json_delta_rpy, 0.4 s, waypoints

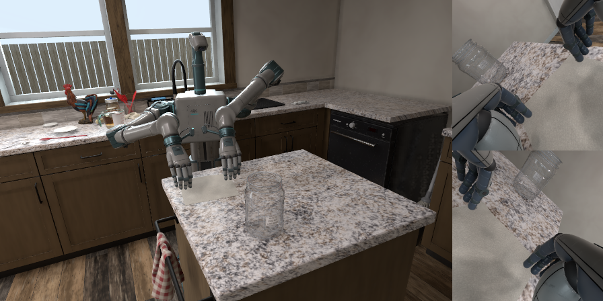R 606 -77 960, -2 -1 -100, 94 35 -2, 53, tips 15 13 122, 21 82 123, 4 81 123, -12 82 119, -28 83 106. L 571 77 964, -1 0 -100, -100 -1 1, 53, tips 15 -14 122, 21 -81 123, 4 -81 123, -12 -82 120, -27 -84 106. Camera 1553 8 1413, -94 7 -34, 9 99 -5

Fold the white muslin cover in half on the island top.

{"right": {"position": {"x": -6.3, "y": 7.5, "z": -30.9}, "thumb": {"thumb_x": 0.0, "thumb_y": -0.2, "thumb_z": 0.0}, "index": {"index_x": 0.0, "index_y": 0.1, "index_z": 0.0}, "ring": {"ring_x": 0.0, "ring_y": 0.1, "ring_z": 0.0}, "little": {"little_x": 0.0, "little_y": 0.1, "little_z": -0.4}}, "left": {"position": {"x": 0.9, "y": 1.0, "z": -27.4}, "rotation": {"roll": 0.0, "pitch": -0.1, "yaw": -0.1}, "thumb": {"thumb_x": 0.1, "thumb_y": 0.3, "thumb_z": 0.0}, "index": {"index_x": 0.0, "index_y": -0.2, "index_z": 0.0}, "ring": {"ring_x": 0.0, "ring_y": 0.2, "ring_z": 0.0}, "little": {"little_x": -0.1, "little_y": 0.0, "little_z": 0.1}}}
